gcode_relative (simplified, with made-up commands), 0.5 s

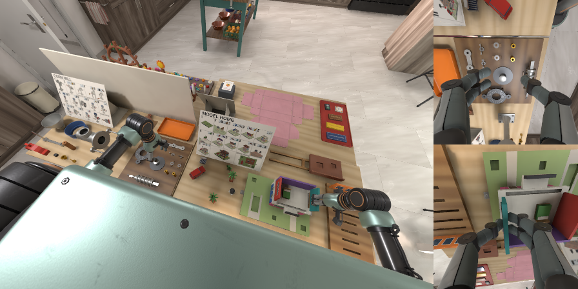R 370 -372 170, 13 8 -99, -2 100 8, 2, tips 0 -10 145, 12 9 147, -12 9 147. L 369 395 203, 0 0 -100, -100 4 0, 50, tips 0 34 145, 12 -33 147, -12 -33 147. Base. Camera 116 20 888, 49 15 -86, 30 -96 0

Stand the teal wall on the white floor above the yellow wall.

T1 G91 G1 X4.4 Y-1.4 Z-3.0 A-0.9 B0.3 C0.0 S0.0
T2 G91 G1 X0.0 Y0.0 Z0.0 A0.0 B0.0 C0.0 S50.8
